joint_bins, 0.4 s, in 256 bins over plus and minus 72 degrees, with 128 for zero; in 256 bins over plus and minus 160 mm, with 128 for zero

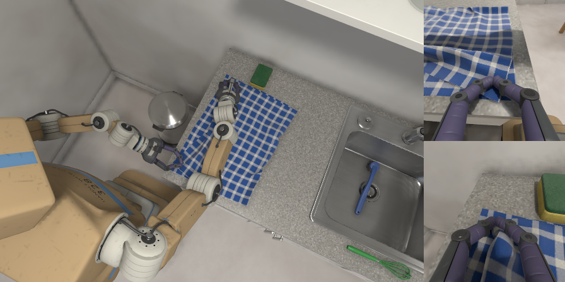R joints 42 11 -16 55 -22 -31 119, 689 -225 925, 81 23 -54, 21 -97 -10, 0, tips 0 -4 147, 0 7 148. L joints 36 -2 -61 87 -45 -29 129, 298 -193 923, 6 -83 -55, -100 -7 0, 0, tips 0 4 146, 0 -7 147. Torso joints 556. Camera 141 -389 1956, 27 12 -96, 43 -90 1

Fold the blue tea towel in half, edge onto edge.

128 128 128 128 128 128 128 0 128 128 128 128 128 128 126 129 127 131 129 126 128 0 128 128 128 128 128 128 128
